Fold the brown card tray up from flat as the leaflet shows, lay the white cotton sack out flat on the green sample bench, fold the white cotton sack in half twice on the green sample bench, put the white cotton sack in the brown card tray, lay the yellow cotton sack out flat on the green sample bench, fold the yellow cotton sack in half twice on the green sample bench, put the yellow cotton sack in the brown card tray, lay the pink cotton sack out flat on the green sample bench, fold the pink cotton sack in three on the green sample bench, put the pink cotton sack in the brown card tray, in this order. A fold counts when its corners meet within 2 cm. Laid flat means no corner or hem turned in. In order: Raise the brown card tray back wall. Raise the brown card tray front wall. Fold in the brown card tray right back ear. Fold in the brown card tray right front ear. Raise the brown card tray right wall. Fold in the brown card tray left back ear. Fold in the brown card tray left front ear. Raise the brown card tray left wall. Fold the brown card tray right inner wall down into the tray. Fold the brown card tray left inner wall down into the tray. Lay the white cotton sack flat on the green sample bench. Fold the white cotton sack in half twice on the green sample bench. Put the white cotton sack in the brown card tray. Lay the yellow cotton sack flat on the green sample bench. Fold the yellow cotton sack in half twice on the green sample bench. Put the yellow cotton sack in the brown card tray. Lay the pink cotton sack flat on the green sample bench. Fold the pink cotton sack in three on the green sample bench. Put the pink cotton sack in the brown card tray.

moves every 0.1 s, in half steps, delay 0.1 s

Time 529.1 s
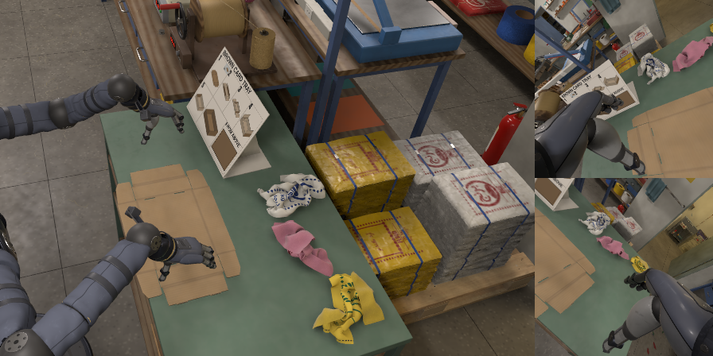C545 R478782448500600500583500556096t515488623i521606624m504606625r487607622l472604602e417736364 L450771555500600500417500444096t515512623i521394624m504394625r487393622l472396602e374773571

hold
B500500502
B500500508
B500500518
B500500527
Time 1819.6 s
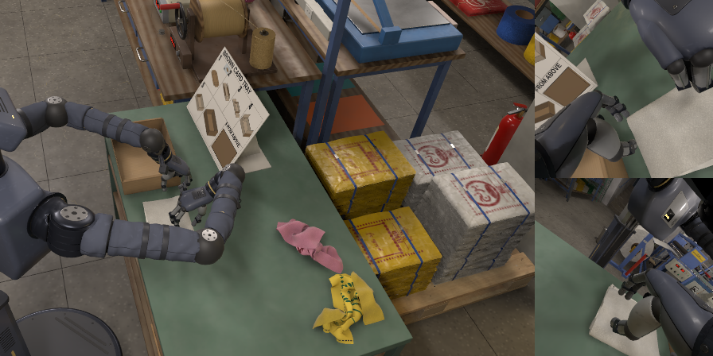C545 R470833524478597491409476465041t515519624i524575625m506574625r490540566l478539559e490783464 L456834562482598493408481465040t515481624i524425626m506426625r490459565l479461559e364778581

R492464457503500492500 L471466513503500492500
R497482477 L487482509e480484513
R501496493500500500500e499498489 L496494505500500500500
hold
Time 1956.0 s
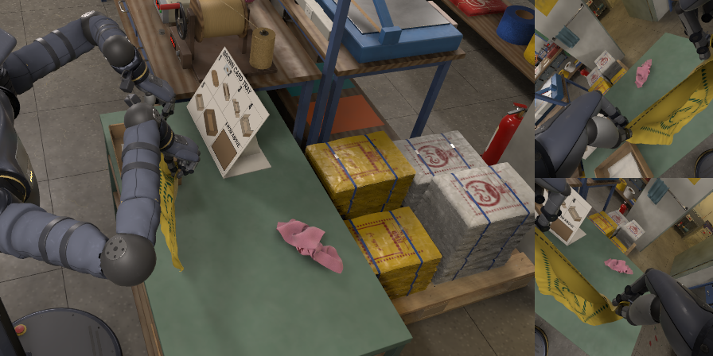C545 R469736485490599497585510551000t515541625i527549625m505548624r490543556l478542551e459699394 L452736530490599497402490481000t514461625i518450625m506451625r489457556l478459551e400713596

hold
hold
hold
hold
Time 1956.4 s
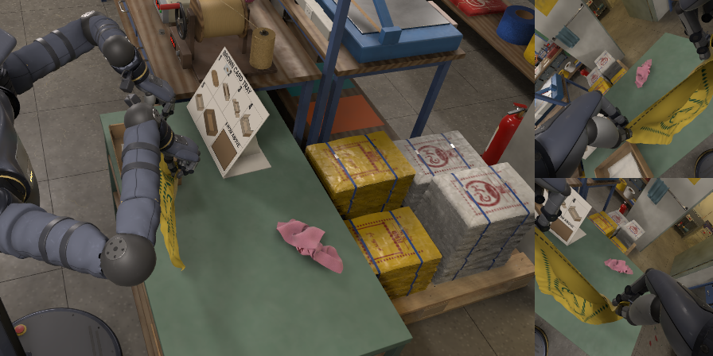C545 R469736485490599497585510551000t515541625i527549625m505548624r490543556l478542551e459699394 L452736530490599497402490481000t514461625i518450625m506451625r489457556l478459551e400713596

hold
hold
hold
hold
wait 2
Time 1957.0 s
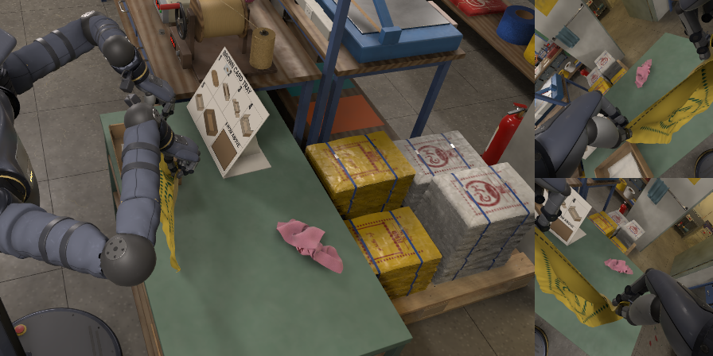C545 R469736485490599497585510551000t515541625i527549625m505548624r490543556l478542551e459699394 L452736530490599497402490481000t514461625i518450625m506451625r489457556l478459551e400713596

hold
hold
hold
hold
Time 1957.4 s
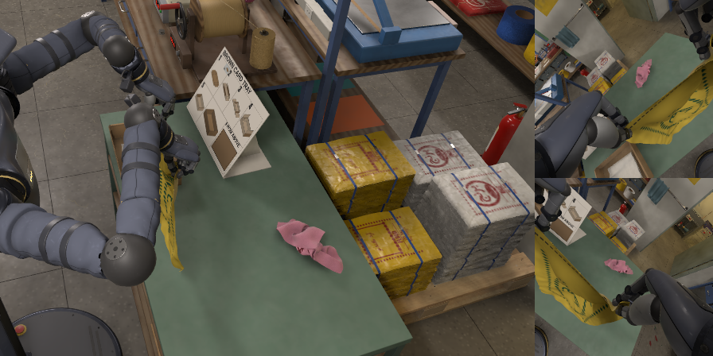C545 R469736485490599497585510551000t515541625i527549625m505548624r490543556l478542551e459699394 L452736530490599497402490481000t514461625i518450625m506451625r489457556l478459551e400713596

hold
hold
R485494497498500505500 L486494498496498502500e489484505
R466486490497500508500 L466486495495498507500e480468510
R445476485496500513500 L444474488490500512500e472456512
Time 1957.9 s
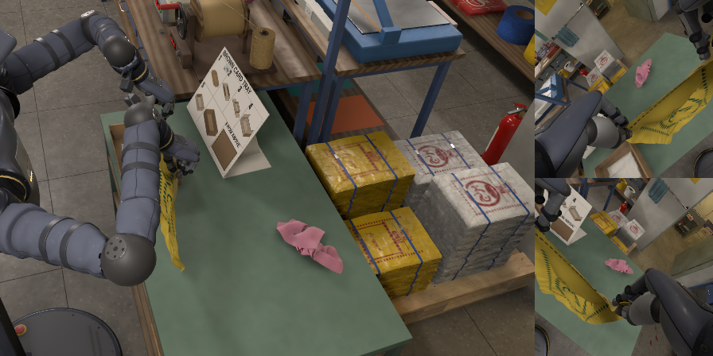C545 R468736485489599496585512551000t515541625i527549625m505548624r490543556l478542551e459699394 L451736530489599497402489481000t514461625i518450625m506451625r489457556l478459551e399712596

R429468484496500518500 L428468483489500514500m499511494e471456513
R422464484496500518500 L422466484488498515500e472460507
R421464482496500518500 L424466483489498517500e466454508
R424466483495500521500 L426464482489498517500e470458506
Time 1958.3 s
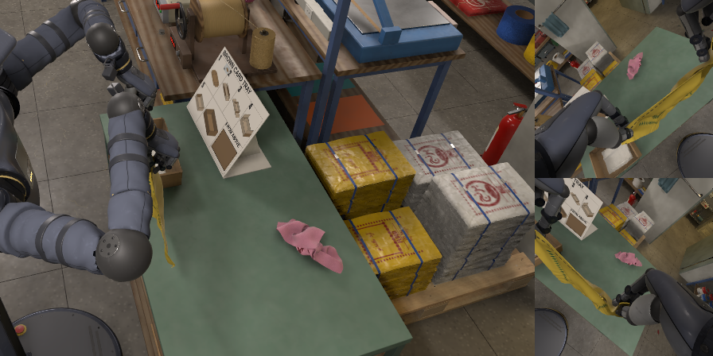C545 R454729481478597494583522551000t515541625i527549625m505548624r490543556l478542551e457695393 L436730527479597490404478482000t517461625i518450625m508452625r489457556l478459551e393702598

R427468484495500521500 L427466481489498517500e478472505
R439474486495500516500 L440474483491500513500
R457480490497500513500 L456482489494500510500
R478488496 L478490496495500507500
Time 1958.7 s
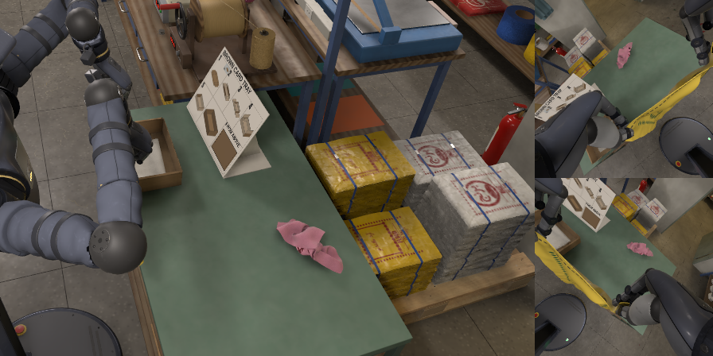C545 R438723478465593491580534549000t515541625i527549625m505548624r490543556l478542551e455690394 L421723523469594483407466483000t517461625i518450625m508452625r489457556l478459551e388695599

L495496498497500504500
R500500500498500501500 L502500499
hold
hold
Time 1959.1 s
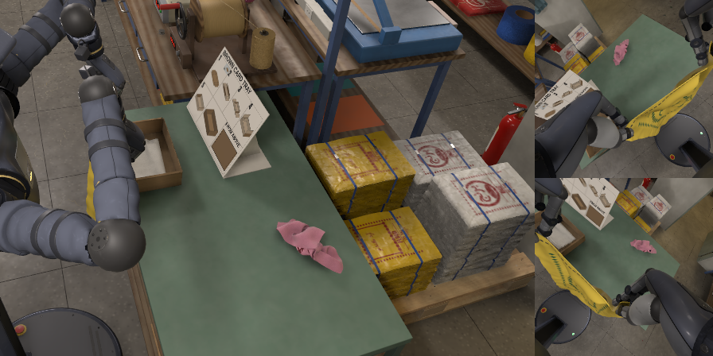C545 R435721477463592491579537549000t515541625i527549625m505548624r490543556l478542551e455689394 L418721522466592482409463483000t517461625i518450625m508452625r489457556l478459551e388695599

hold
hold
R500504500 L500504500
R500514500e499514498 L500514500e498514501
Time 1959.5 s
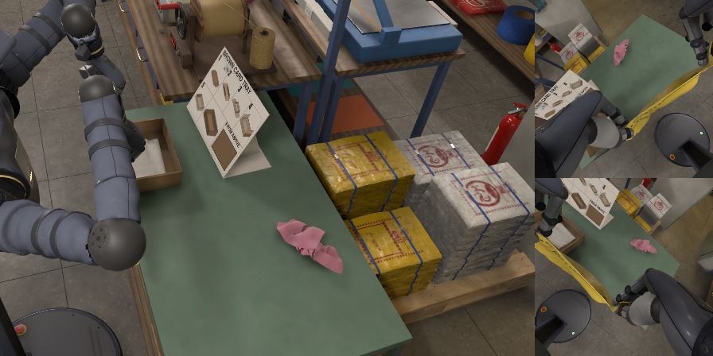C545 R435721477463592491579537549000t515541625i527549625m505548624r490543556l478542551e455689394 L418721522466592482409463483000t517461625i518450625m508452625r489457556l478459551e388695599

R500526500e497526499 L500526500e500526500
R500536500e499536498 L500534500e500536500
R500544500e501542497 L500542500e500542500
R500552500e501548497 L500552500e499548503
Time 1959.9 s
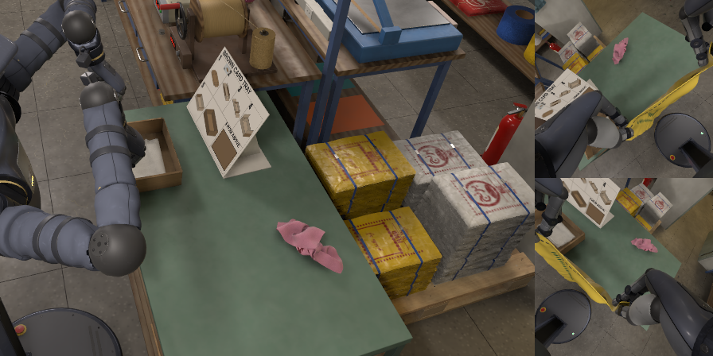C545 R435726477463592491579537549000t515541625i527549625m505548624r490543556l478542551e455694394 L418727522466592481409463483000t517461625i518450625m508452625r489457556l478459551e388700600

R500550500e502548499 L500552500e499548503
R500544500e502544499 L500544500e500544500
R500540500e500542500 L500540500e500542500
R500540500e499542498 L500540500e500542500
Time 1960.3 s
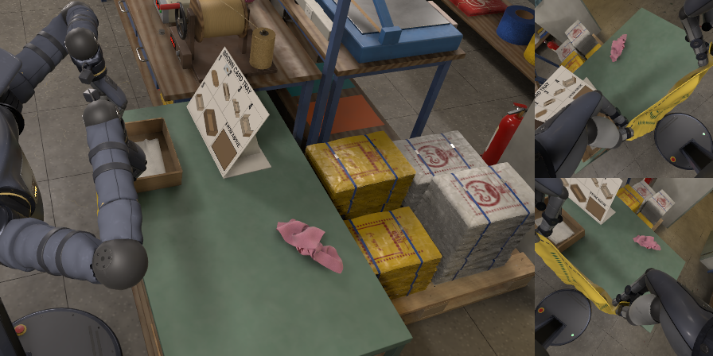C545 R435737477463592491579537549000t515541625i527549625m505548624r490543556l478542551e455704394 L418738522466592481409463483000t517461625i518450625m508452625r489457556l478459551e388710600

R500542500e500542500 L498542501e500542500
R500542500e500542500 L498542501e500542500
R500542500e500542500 L500542500e500542500
R500542500e499542498 L500542500e500542500
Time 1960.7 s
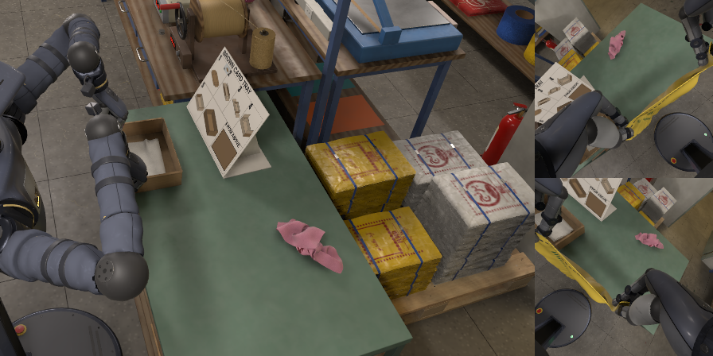C545 R435747477463592491579537549000t515541625i527549625m505548624r490543556l478542551e455713394 L418747522466592482409463483000t517461625i518450625m508452625r489457556l478459551e388719600

R500540500e500542500 L500540500e500542500
R499542498e500544500 L500542500e500542500
R497542499e500544500 L500542500e500542500
R500542500e500542500 L500540500e500542500
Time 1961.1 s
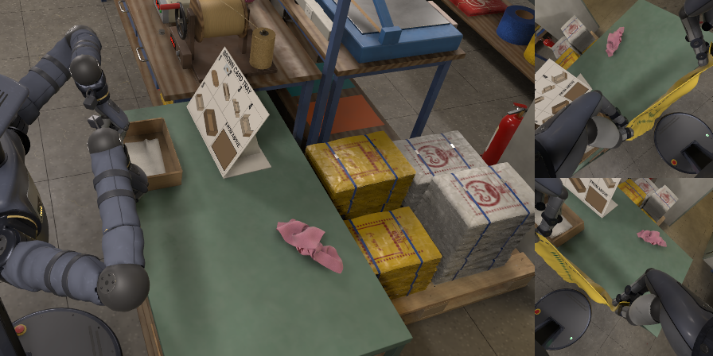C545 R435756477463592491579537549000t515541625i527549625m505548624r490543556l478542551e455723394 L418756522466592481409463483000t517461625i518450625m508452625r489457556l478459551e388729600

R500540500e500540500 L500538500e500540500
R500540500e500540500 L500540500e500540500
R500536500e500538500 L498538501e500540500
R500526500e498534501 L498528501e499534498
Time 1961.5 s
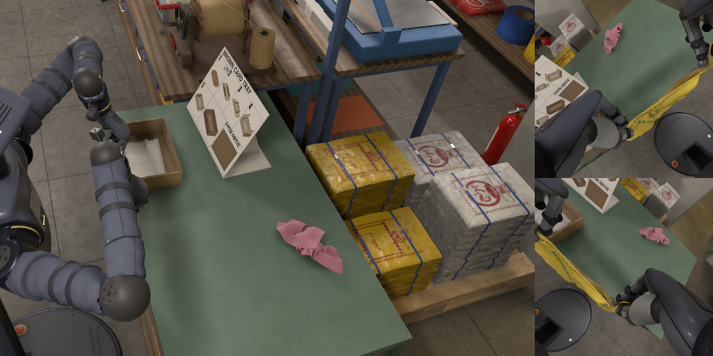C545 R435765477463592491579537549000t515541625i527549625m505548624r490543556l478542551e455732394 L418765522466592481409463483000t517461625i518450625m508452625r489457556l478459551e388738600

R500514500e498522501 L500514500e499520498
hold
hold
hold
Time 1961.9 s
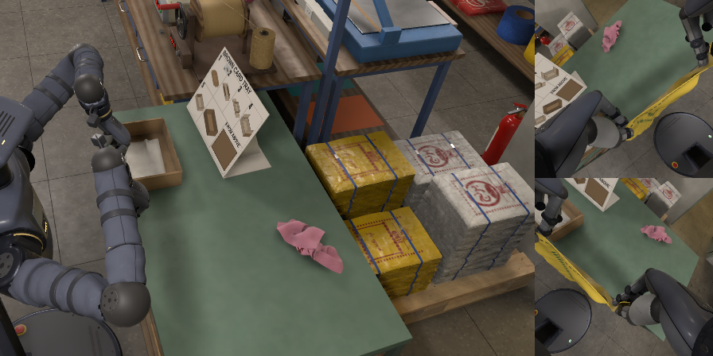C545 R435769477463592491579537549000t515541625i527549625m505548624r490543556l478542551e455736394 L418769522466592481409463483000t517461625i518450625m508452625r489457556l478459551e387742599

hold
R500502500 L500502500
hold
hold
